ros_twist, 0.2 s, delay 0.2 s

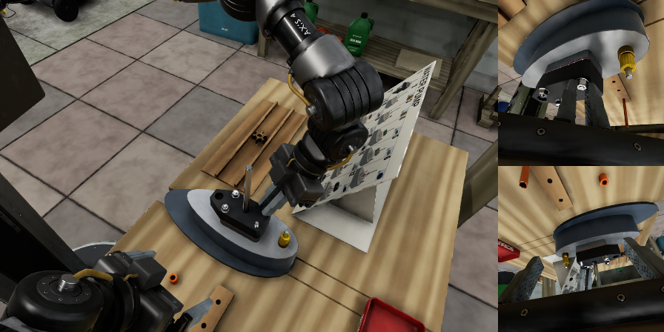R 466 -7 992, 17 56 -81, -96 29 0, 110. L 551 200 946, -38 -28 -88, 61 -80 0, 12. Base. Camera 602 -128 1468, -18 61 -77, 94 34 5

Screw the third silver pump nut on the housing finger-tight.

right_twist: {linear: {x: 0.000, y: 0.000, z: 0.000}, angular: {x: 0.00, y: 0.00, z: 0.00}}
right_gripper: {position: 0.110}
left_twist: {linear: {x: -0.003, y: 0.003, z: -0.005}, angular: {x: -0.01, y: 0.01, z: -0.78}}
left_gripper: {position: 0.000}
cmd_vel: {linear: {x: 0.000, y: 0.000}, angular: {z: 0.00}}
